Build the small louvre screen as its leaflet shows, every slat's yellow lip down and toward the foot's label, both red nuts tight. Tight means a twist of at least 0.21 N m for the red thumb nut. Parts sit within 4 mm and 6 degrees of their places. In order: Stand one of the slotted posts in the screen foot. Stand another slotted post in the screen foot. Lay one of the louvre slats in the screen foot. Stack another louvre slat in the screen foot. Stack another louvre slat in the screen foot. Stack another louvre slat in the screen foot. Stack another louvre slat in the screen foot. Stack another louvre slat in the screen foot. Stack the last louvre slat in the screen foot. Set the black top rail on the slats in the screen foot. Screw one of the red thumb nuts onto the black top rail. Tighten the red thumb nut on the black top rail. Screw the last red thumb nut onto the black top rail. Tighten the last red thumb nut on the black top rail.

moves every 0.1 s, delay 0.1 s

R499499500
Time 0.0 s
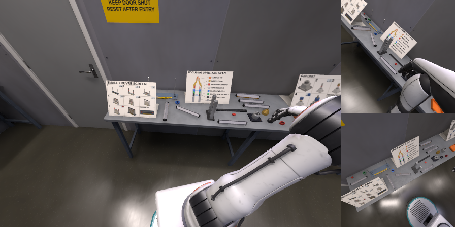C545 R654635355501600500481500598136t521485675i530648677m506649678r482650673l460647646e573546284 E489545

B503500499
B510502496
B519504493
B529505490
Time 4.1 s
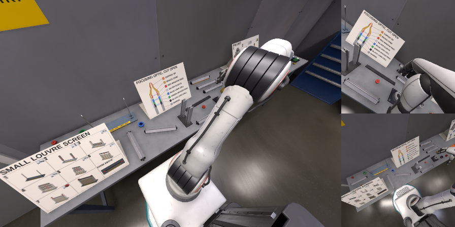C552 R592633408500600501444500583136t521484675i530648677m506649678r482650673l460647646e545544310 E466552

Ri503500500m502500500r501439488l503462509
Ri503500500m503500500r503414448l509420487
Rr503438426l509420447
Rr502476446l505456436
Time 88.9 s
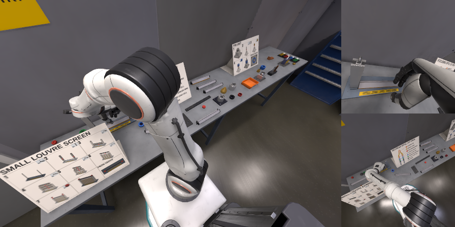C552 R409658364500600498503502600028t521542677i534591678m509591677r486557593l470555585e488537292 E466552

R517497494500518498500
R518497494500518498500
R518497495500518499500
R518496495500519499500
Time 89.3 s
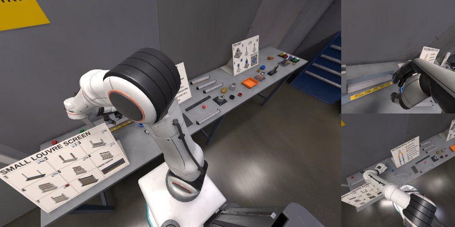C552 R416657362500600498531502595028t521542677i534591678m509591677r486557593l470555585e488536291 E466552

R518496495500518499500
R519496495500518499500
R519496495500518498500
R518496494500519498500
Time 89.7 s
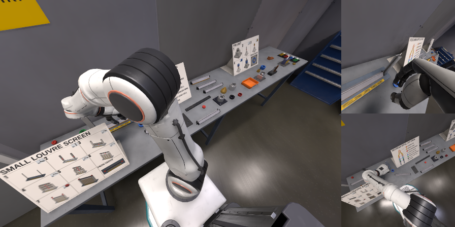C552 R425655359500600499559501581028t521542677i534591678m509591677r486557594l470555585e488536291 E466552

R518497494500519499500
R519498495500518499500
R519499497499518499500
R519501499499518499500
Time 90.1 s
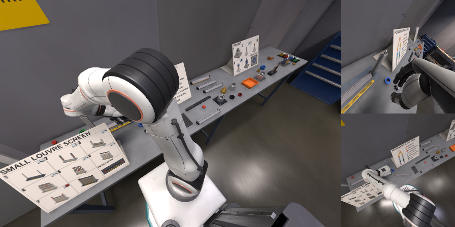C552 R432654357500600499579500561028t521542677i534591678m509591677r486557594l470555585e487537292 E466552

R519502500500519499500
R519503500500519500500
R520503501499518500500
R520503501499518499500
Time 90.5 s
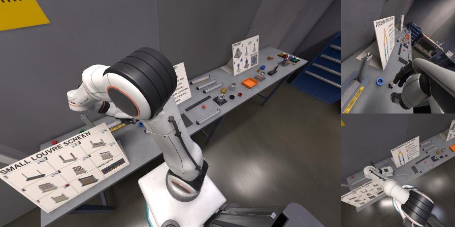C552 R439655357500600500592500540028t521542677i534591678m509591677r486557594l470555585e487537294 E466552

R518503502500518499500
R518503502500518499500
R518502502500518500500
R519502502500518500500
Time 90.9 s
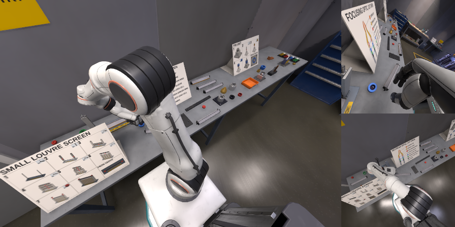C552 R448656357500600499600500509028t521542677i534591678m509591677r486557594l470555585e486539299 E466552

R519502502499518500500
R518502502499517500500
R518503501500518500500
R518503500500518499500
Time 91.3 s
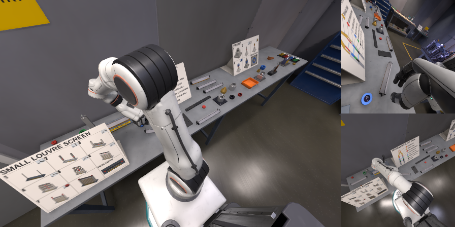C552 R455657358500600499599500485028t521542677i534591678m509591677r486557594l470555585e487539301 E466552

R519503500500518499500
R519503501500518500500
R519504501500517500500
R519504502499518500500
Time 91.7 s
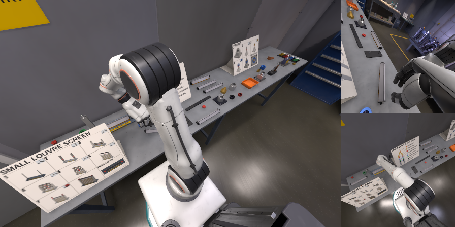C552 R463659358500600499589500455028t521542677i534591678m509591677r486557594l470555585e489540306 E466552

R517505503499518500500
R516506504500518500500
R514508503500517500500
R514509503500518500500
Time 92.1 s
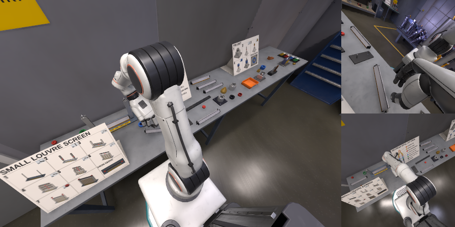C552 R469662359499600499575500434028t521542677i534591678m509591677r486557594l470555585e491540309 E466552

R514510503500518500500
R514509502500518500500
R514509502500518500500
R513509502500517500500
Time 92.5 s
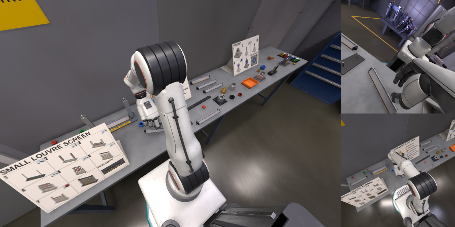C552 R475667361500600499551499414028t521542677i534591678m509591677r486557594l470555585e494542315 E466552

R512509502500518500500
R512509502500518501500
R511512502501516501500
R510516501501514500500
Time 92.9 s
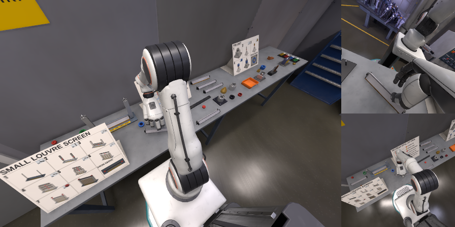C552 R479672362499600499527500404028t521542677i534591678m509591677r486557594l470555585e497544320 E466552

R507516500500511500500
R504513500500508501500
R502509499501504501500
R502506499500502500500
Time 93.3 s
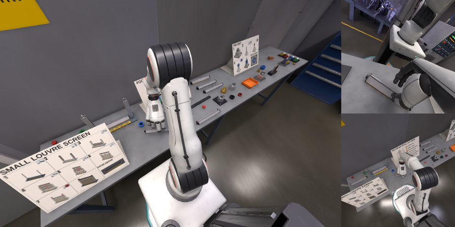C552 R481678362499600499514499401028t521542677i534591678m509591677r486557594l470555585e498546324 E466552

R501502499500501500500
hold
hold
hold
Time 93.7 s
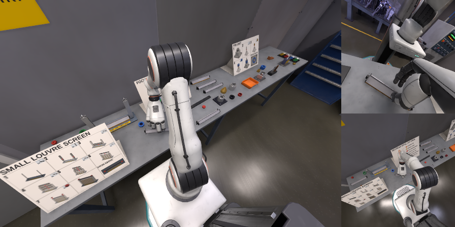C552 R481679362499600499513499401028t521542677i534591678m509591677r486557594l470555585e498546324 E466552

hold
hold
R500500499
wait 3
R500502500t500506500i500495500m500496501
R500505500
R500509499t500505500i500495500m500495500
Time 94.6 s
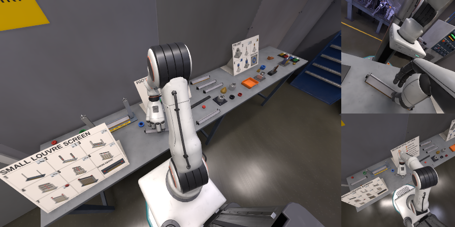C552 R481680362499600499513499401020t521546677i534587678m509588678r486557594l470555585e498547325 E466552

R500512499t500503499m500498499
R500511499t501508498i499496499m499496498r500500497l500501498
R500506500t500502500i499499500m500499500r501500500l500501500
R501502500t500504499i499498499m500497499r500500498l500500498
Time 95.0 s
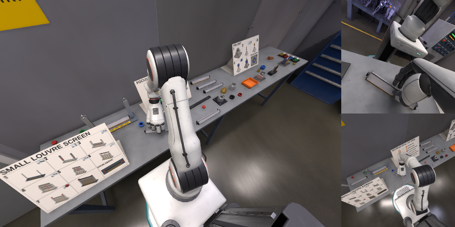C552 R481685362499600499513499401010t522553676i533583678m509584677r486557592l470556583e497548327 E466552

Rt499496501i500501500m500500501r500500502l500499501
hold
Ri501501501m500501501
Rt500502500i501499500m500498500
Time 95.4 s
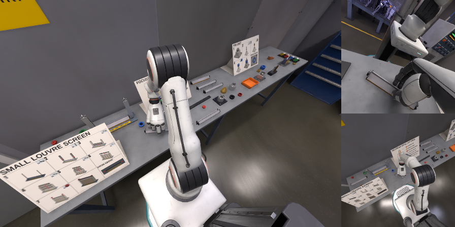C552 R481685362499600499513499401013t521549677i533584678m509584678r486557594l469555584e497548327 E466552

Rt500505500i500496500m500495500
Ri500495500m500495500
Rt500504500i500496500m500495500
Rt500504500i500495500m500501500
Rt500504500i500495500m500502500
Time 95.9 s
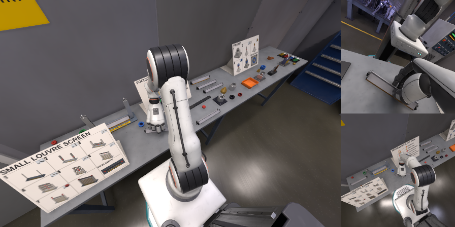C552 R481685362499600499513499401003t521554677i534579678m509579678r486557594l469555584e497548327 E466552

Rt500499500i500495500
Rt501506498i499498499m500495499r500500499l501501499
Rt501514495i498495497m500491497r500500496l501501497
Rt502521492i498493496m499490495l501501496
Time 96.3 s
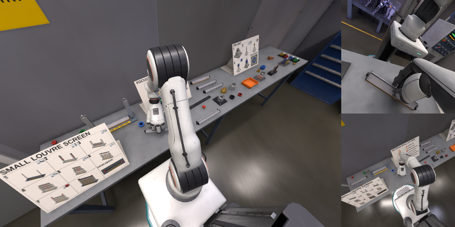C552 R481685362499600499513499401000t522556677i534576678m509578678r486557593l470556584e497548327 E466552

Rt502519493m499491496r500500496l501501496
Ri498492497r500500496l501501496
Rr500500496
Rr500501496l500501497
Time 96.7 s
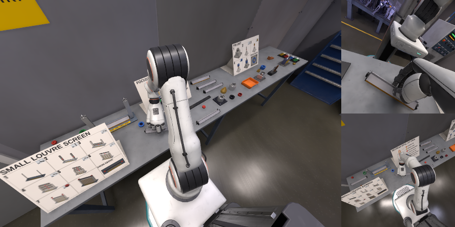C552 R481685362499600499513499401000t521558676i533576677m509578677r486557587l470557578e497548327 E466552

Rr500501496l500501497
hold
Rm499490496r499501496l500501497
hold
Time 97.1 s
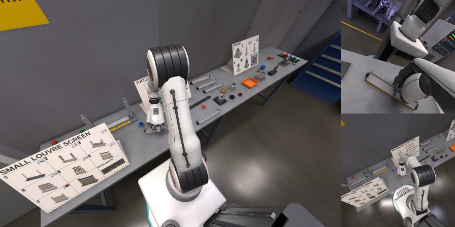C552 R481685362499600499513499401000t521558676i533576677m509578677r486558583l470558575e497548327 E466552

hold
R501498500r500502499l500501499
R501495499
R501489498
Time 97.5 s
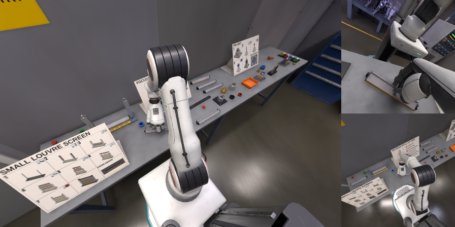C552 R481684362499600499513499401000t521558676i533576677m508577678r486559580l469560573e497548327 E466552

R501485498t502517494r499502499
R501487499
R501492499
R500496500
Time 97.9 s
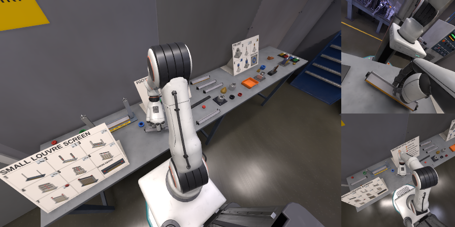C552 R481680362499600500513500401000t521558676i533576677m508577678r485561580l469560572e498546324 E466552

hold
hold
hold
R500497499500498500500
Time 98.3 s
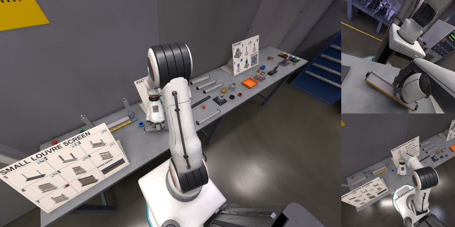C552 R481679362499600499513499401000t521558676i533576677m508577678r485561579l469560572e498546324 E466552

R499493498500496500500
R498488498501493500500
R497484498500491500500
R495478498500487500500
